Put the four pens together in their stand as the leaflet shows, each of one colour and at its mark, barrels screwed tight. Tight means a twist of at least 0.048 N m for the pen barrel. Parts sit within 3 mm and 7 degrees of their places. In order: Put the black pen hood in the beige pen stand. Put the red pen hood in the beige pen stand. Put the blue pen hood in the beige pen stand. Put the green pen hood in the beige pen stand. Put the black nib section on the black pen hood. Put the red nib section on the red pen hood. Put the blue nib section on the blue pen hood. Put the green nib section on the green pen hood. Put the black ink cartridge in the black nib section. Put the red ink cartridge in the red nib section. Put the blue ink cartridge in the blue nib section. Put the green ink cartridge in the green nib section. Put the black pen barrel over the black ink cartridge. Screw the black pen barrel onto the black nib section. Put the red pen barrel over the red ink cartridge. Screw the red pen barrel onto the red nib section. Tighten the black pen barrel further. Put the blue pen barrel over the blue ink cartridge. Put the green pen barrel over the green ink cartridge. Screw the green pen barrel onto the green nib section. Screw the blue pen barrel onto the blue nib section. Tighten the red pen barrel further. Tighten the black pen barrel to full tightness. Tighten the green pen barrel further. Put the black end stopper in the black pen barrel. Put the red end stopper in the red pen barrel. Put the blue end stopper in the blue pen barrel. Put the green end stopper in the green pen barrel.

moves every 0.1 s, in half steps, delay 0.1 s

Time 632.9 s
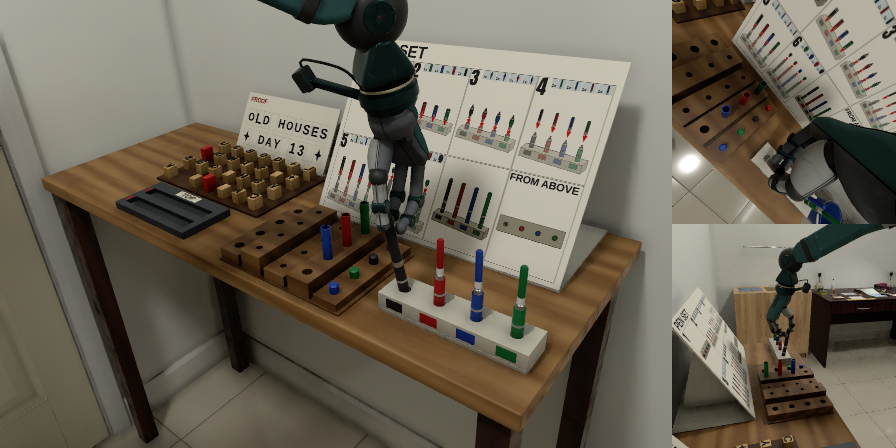C529 R512580399480587456559547566013t513531624i524558625m506560626e428488385

R500502491506540504500
R501502493505532502500
R499502494504522503500
R497502495504516503500
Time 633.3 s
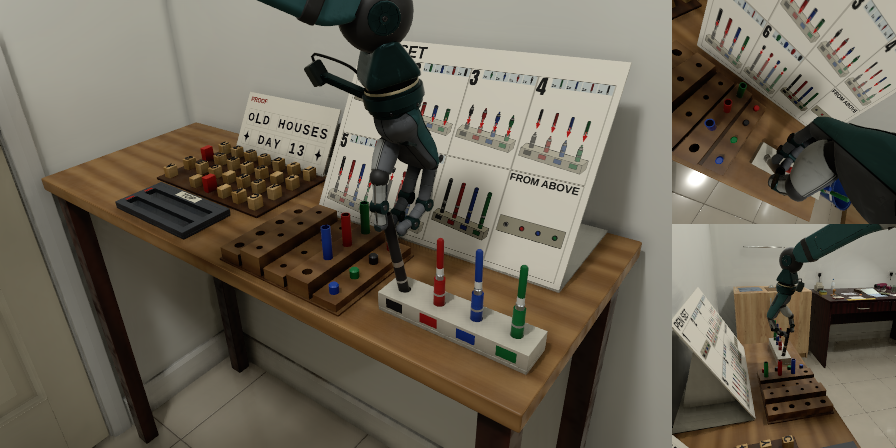C529 R513580399470589466573545552013t514531624i524558625m506560625e428489384

R497502495504516503500
R499502494504516503500
R499502494504516503500
R500502496504524503500
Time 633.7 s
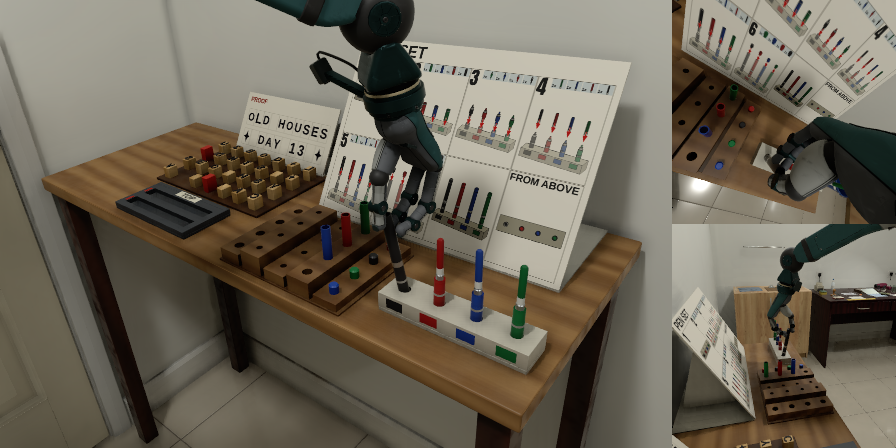C529 R513580399465589471578544544013t514531624i524558625m506560625e428489383

R499502494506534504500
R499502494508540503500
R498502492508542503500
R498502492508542503500
